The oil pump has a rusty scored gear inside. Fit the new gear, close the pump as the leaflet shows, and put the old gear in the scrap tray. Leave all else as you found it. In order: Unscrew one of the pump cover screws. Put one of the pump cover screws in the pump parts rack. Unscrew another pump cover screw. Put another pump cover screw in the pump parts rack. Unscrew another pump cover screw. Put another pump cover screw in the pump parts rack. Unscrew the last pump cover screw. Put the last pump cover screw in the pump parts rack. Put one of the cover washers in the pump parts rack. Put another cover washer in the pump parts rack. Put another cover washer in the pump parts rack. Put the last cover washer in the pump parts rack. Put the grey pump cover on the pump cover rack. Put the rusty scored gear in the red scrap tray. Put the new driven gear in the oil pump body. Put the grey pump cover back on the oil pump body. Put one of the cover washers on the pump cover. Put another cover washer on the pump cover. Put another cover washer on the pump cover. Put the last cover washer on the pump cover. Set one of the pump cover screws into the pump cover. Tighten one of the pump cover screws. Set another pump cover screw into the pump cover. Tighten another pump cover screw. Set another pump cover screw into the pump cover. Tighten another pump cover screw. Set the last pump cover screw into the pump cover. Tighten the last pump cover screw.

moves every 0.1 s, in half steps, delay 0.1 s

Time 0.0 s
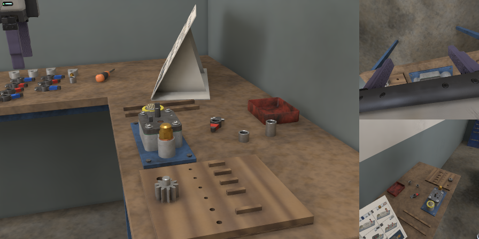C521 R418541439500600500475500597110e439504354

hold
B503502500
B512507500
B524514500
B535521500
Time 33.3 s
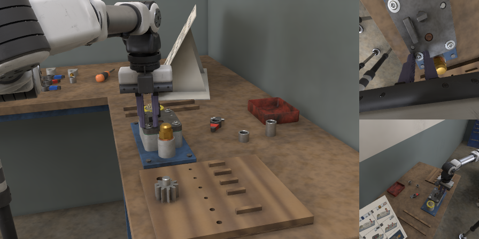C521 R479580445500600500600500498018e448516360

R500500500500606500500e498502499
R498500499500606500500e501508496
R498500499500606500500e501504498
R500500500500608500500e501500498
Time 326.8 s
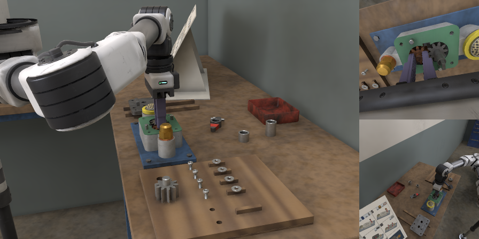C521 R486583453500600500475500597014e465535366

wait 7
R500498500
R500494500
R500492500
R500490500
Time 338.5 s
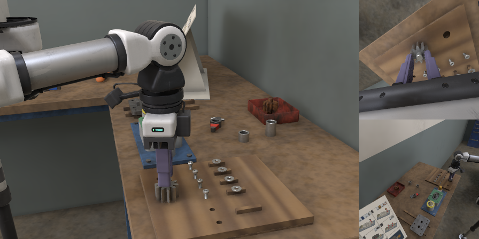C521 R491584391500600500507500600023e413533348

R500502500
hold
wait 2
R501500502
hold
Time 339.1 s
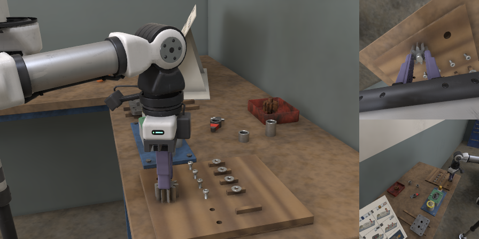C521 R491585391500600500507500600023e413533348

hold
hold
R500500500500500500477
hold
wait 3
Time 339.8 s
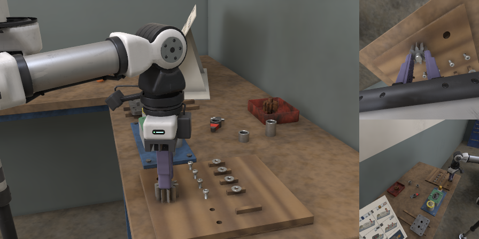C521 R492585392500600500507500600023e413533348

hold
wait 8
R500494500
R500488500
R500484500
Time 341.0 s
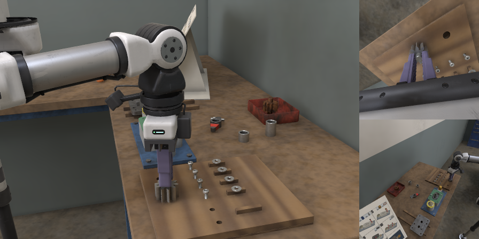C521 R492585392500600500507500600013e413533348

R500484500
R500484500
R500484500
R500484500
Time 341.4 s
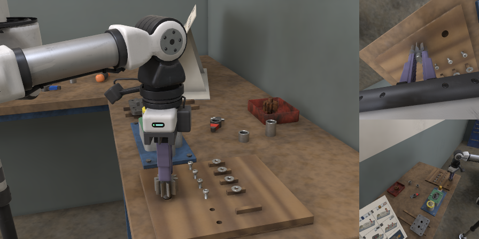C521 R492582392500600500507500600013e413532348

R500486500
hold
hold
hold
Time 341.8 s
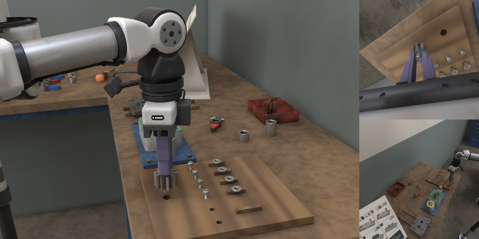C521 R492579392500600500507500600013e413530349

R500490500
R499482502
R500472506500498500500
R500464508500496500500
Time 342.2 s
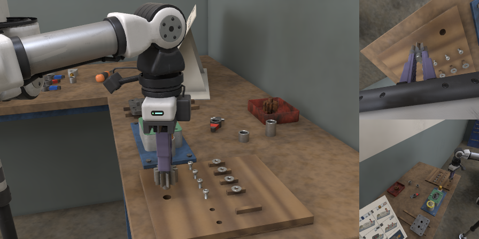C521 R492576392500600500506500600013e413529349

R499452512500492500500
R497446520500490500500
R496448538500490500500
R494454559500488500500
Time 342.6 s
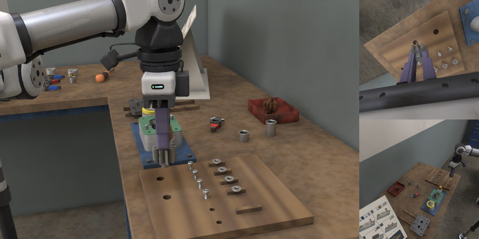C521 R491566397500600500500500600013e416524350

R490468572500488500500
R488482580500488500500e537472515
R489492584500490500500e543472516
R490494587500490500500e551474518
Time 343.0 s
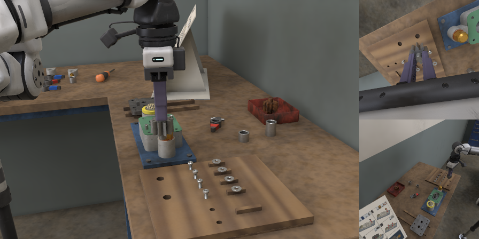C521 R489562411500600499492501600013e422519352

R490496589502490501500e557474520
R488498586502488501500e558474524
R490498587500488500500e560472529
R492498587500488500500e576490532
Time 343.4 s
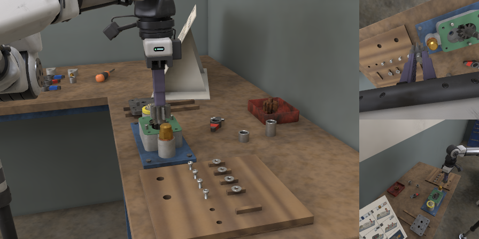C521 R487561430500600499484501599013e434514356

R492500587502490501500e588508533
R491508583502490501500
R493524569500492500500
R494540550501494498500
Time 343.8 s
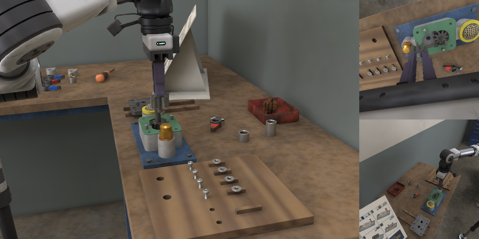C521 R486562448500600500477500597013e450512364

R496546528
R497546510
R499538502
R500528500
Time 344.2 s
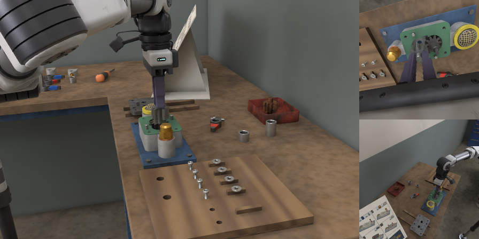C521 R486573453500600500475500597013e458514367

R500516500
R500508500
hold
R500500500
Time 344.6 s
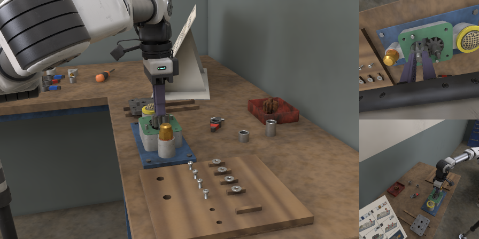C521 R486576453500600500475500597013e458515367

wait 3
R499500502
hold
R500502500
hold
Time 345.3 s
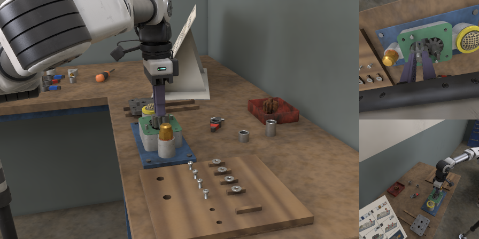C521 R485576453500600500475500597013e459516367

hold
R500498500
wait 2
R500500500
hold
R500502500
R500504500
hold
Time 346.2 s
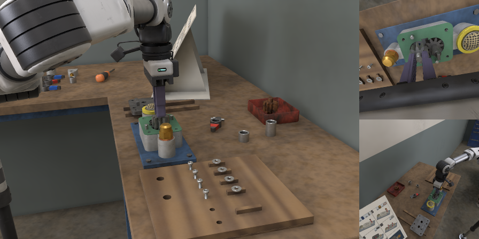C521 R486577453500600500475500597013e459516367

R500502500
R500502500
hold
hold
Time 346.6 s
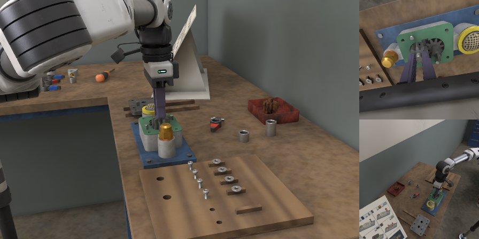C521 R486577453500600500475500597013e459516367

hold
R500502500
R500506500
R500506500
R500504500
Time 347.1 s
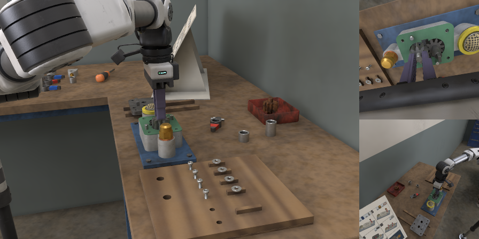C521 R486578453500600500475500597013e459517367

R500504500
R500504500
R500504500
R500504500
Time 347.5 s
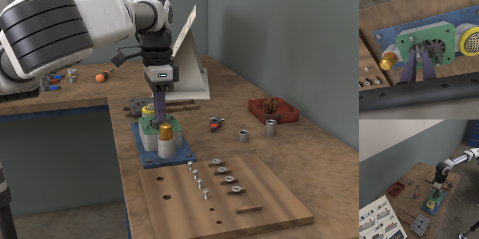C521 R486580453500600500475500597013e459517367

R500504500
R500504500
hold
hold
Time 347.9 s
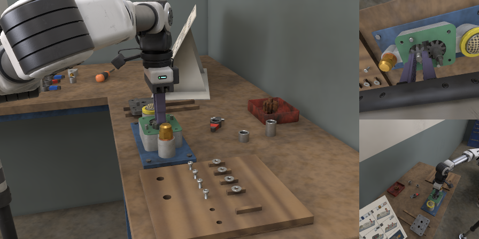C521 R486580453500600500475500597013e460517367

hold
R500500500
R500504500
R500506500
R500504500
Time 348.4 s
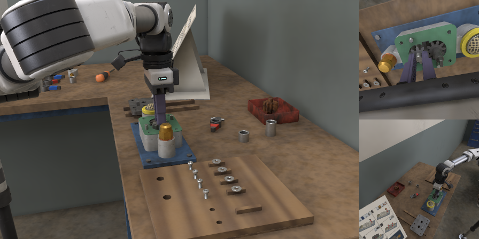C521 R486581453500600500475500597013e460518367

R500504500
R501504498
R501504498
R500504500
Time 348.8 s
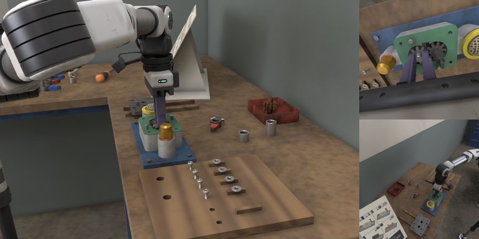C521 R486583453500600500475500597013e460519366

R498506499
R498504499
hold
R500504500
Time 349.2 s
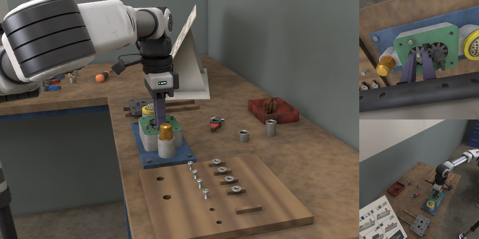C521 R485583453500600500475500597013e460519366

hold
hold
R498502499499500502514
R498502499499500502508
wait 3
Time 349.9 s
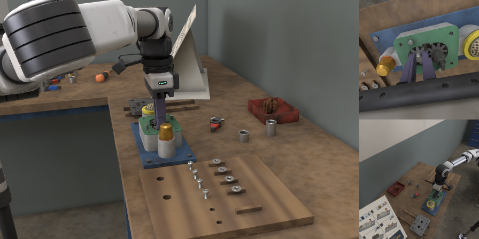C521 R485583453500600500475500597016e460519367

hold
hold
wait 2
R500494500
R500486500e494488500
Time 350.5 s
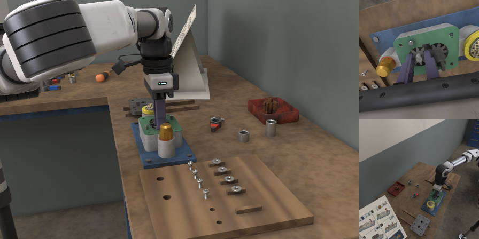C521 R485583453500600500475500597021e460519367

R502476499
R502468499
R500458500
R500452500
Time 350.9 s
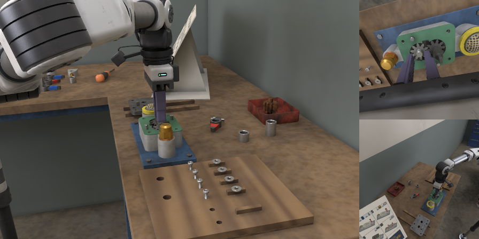C521 R485578453500600500475500597021e459516367

R500456500
R499468502e504502501
R499484502e506510500
Re504506499
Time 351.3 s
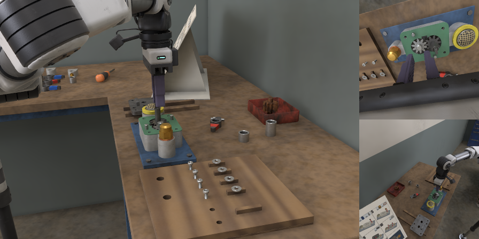C521 R485570453500600500475500597021e458514367

hold
hold
R498494506500506500540
R498486516500514500540
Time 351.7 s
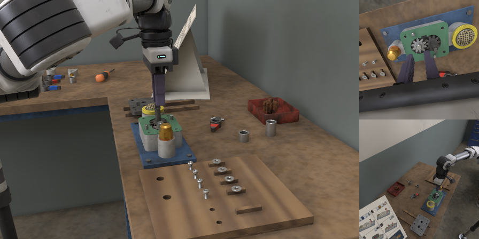C521 R485569453500600500476500597021e459515367

R494480528500524500540e521488520
R490478537500532500540e534498526
R486480544500536500540e541502532
R485486548500536500540e544502537
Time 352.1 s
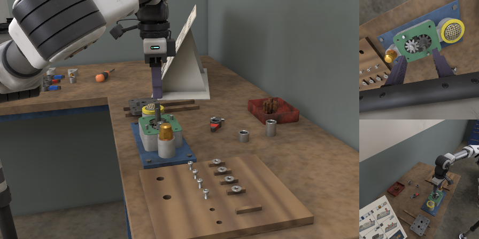C521 R484565459500600500495500600058e463513371

R484492550500536500540e547504540
R484496550500536500528e544502543
R484498551500536500500e537490546
R485502552500536500500e535490547
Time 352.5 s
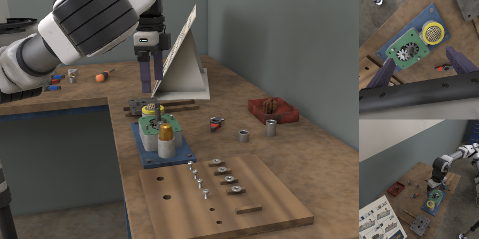C521 R480564471500600499524501597102e474512382

R485504552500536500500e538498548
R488506551500536500500e542508551
R487504553501536498500e541512553
R487504553502536499500e539514554
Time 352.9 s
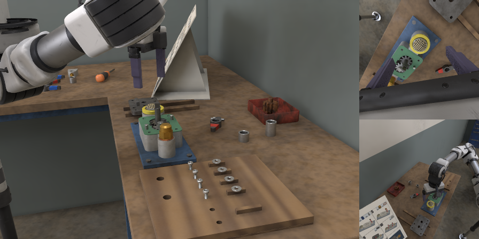C521 R478564481500600499546501589102e480512390

R487504553502534501500e534510555
R487504553500534500500e528498558
R485506552500536500500e525500559
R485508552500536500500e526506557
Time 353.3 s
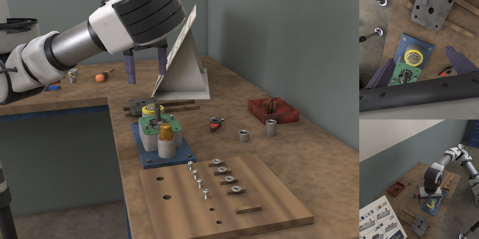C521 R475565492500600499567501574102e488513402

R488510551502536501500e520502555
R488510551502536501500e520506555
R488510551500536500500e519514557
R487514548500534500500e514506556
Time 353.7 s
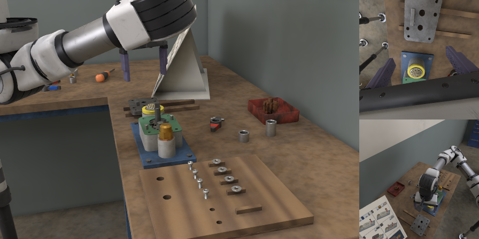C521 R472567505499600500586501550102e494515417

R487520546501534498500e509498550
R488526542501534498500e512508547
R488536534502528501500e516532540
R492544523502520501500e515534527
